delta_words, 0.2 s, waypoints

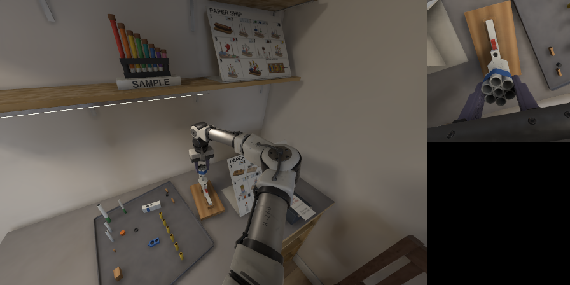R -59 502 560, 0 100 0, -92 0 -39, 45. Base. Head 0 31. Camera 698, 0 52 85, 100 0 0

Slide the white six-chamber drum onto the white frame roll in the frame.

R right 1 down 20 close 4 B500500500 E501499
